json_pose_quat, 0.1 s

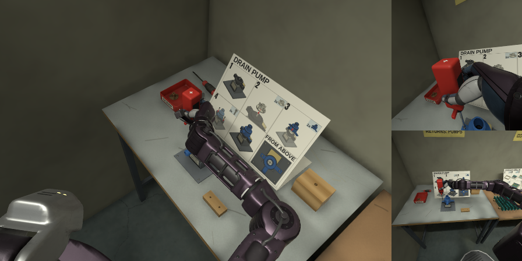R 612 155 242, 29 78 -56, 96 -24 16, 36, tips 21 14 106, 17 63 106, 3 62 106, -11 60 101, -24 84 88. Base. Camera 85 -197 891, 54 35 -77, 54 -84 0
{"arm": {"position": [0.612, 0.155, 0.242], "rotation": [0.228, -0.672, -0.571, -0.412], "gripper": 0.036, "thumb": [0.021, 0.014, 0.106], "index": [0.017, 0.063, 0.106], "middle": [0.003, 0.062, 0.106], "ring": [-0.011, 0.060, 0.101], "little": [-0.024, 0.084, 0.088]}, "base": [0.000, 0.000, 0.000]}

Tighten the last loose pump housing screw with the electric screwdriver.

{"arm": {"position": [0.612, 0.154, 0.233], "rotation": [0.229, -0.673, -0.571, -0.412], "gripper": 0.021, "thumb": [0.018, 0.036, 0.102], "index": [0.017, 0.057, 0.105], "middle": [0.004, 0.056, 0.105], "ring": [-0.010, 0.052, 0.099], "little": [-0.023, 0.084, 0.088]}}
